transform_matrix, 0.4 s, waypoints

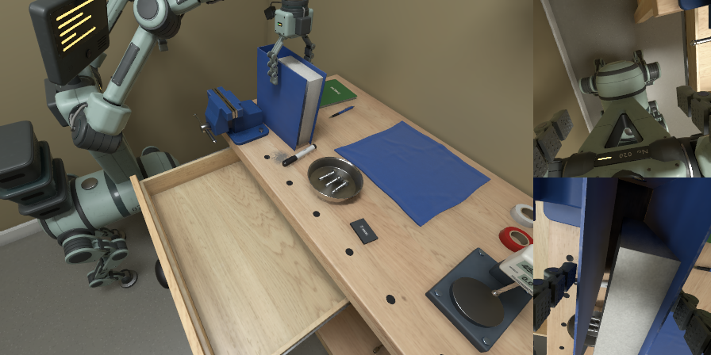R 603 -370 1076, 0 -8 -100, 100 3 0, 102. L 330 -45 1101, 0 0 -100, 0 -100 0, 116. Camera 172 -909 1425, 37 54 -76, 85 -53 4
right matrix: -0.026 1.000 0.001 0.603 0.996 0.026 -0.084 -0.370 -0.084 -0.001 -0.996 1.076; gripper: 0.102
left matrix: 1.000 0.000 0.000 0.330 0.000 -1.000 0.000 -0.045 0.000 0.000 -1.000 1.101; gripper: 0.116

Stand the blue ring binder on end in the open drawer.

right matrix: -0.026 1.000 -0.001 0.604 0.996 0.026 -0.083 -0.370 -0.083 -0.003 -0.997 1.076; gripper: 0.058
